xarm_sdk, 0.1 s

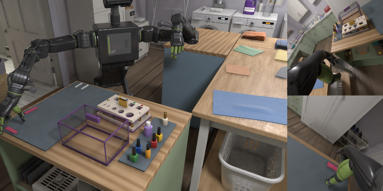R 577 -638 45, 0 0 -100, 63 -77 0, 65, tips 15 -8 124, 15 102 125, 6 43 74, -10 40 66, -21 39 59. L 400 249 204, 1 0 -100, -91 42 -1, 32, tips 15 -23 124, 24 -70 125, 7 -70 125, -10 -41 66, -21 -39 60. Base. Camera 1575 -387 698, -81 31 -50, 35 94 1
right.set_servo_cartesian([576.5, -638.1, 45.3, 180.0, 0.1, 39.3])
right.set_gripper_position(579)
right.move_thumb(14.7, -7.6, 123.8)
right.move_index(15.3, 102.3, 124.9)
right.move_middle(6.2, 43.5, 74.3)
right.move_ring(-9.8, 40.0, 65.8)
right.move_little(-21.4, 39.3, 59.2)
left.set_servo_cartesian([399.9, 248.6, 204.3, -179.6, 0.1, -115.0])
left.set_gripper_position(285)
left.move_thumb(15.3, -23.3, 123.9)
left.move_index(24.1, -70.4, 125.2)
left.move_middle(6.6, -70.4, 125.2)
left.move_ring(-10.4, -40.6, 66.3)
left.move_little(-21.5, -38.7, 60.0)
base.move(0.0, 0.0, 0.0)

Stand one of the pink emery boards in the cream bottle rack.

right.set_servo_cartesian([577.0, -639.0, 38.5, 180.0, 0.1, 39.3])
right.set_gripper_position(417)
right.move_thumb(14.7, 6.5, 120.3)
right.move_index(14.8, 90.4, 124.4)
right.move_middle(6.0, 43.4, 74.2)
right.move_ring(-9.8, 39.9, 65.8)
right.move_little(-21.4, 39.3, 58.9)
left.set_servo_cartesian([400.0, 248.5, 204.2, -179.6, 0.0, -115.0])
left.move_thumb(15.4, -23.2, 123.8)
left.move_index(24.0, -69.8, 125.1)
left.move_middle(6.5, -69.6, 125.2)
left.move_ring(-10.4, -40.7, 65.9)
left.move_little(-21.3, -38.7, 60.0)
